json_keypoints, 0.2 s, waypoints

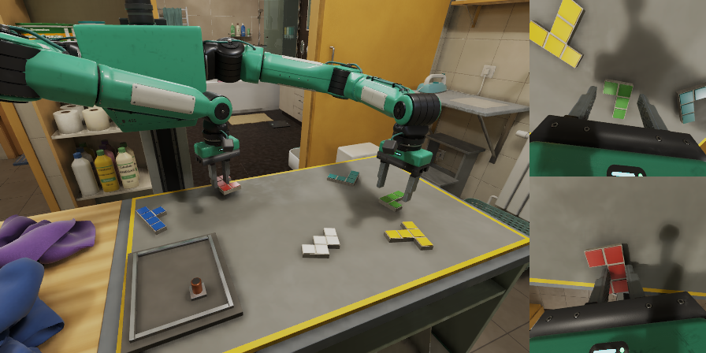R 371 147 49, 0 0 -100, 30 -95 0, 26. L 583 562 65, 0 0 -100, -98 -20 0, 68. Camera 1032 50 427, -83 29 -48, 33 95 1
{"right": {"points": [370.6, 146.8, 169.5, 363.5, 168.9, 49.5, 377.5, 125.1, 49.4]}, "left": {"points": [583.2, 562.6, 184.8, 540.0, 553.5, 64.9, 626.0, 571.0, 64.8]}}

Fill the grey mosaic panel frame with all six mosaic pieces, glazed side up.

{"right": {"points": [383.0, 140.7, 195.6, 380.0, 150.6, 75.7, 385.9, 131.5, 75.6]}}
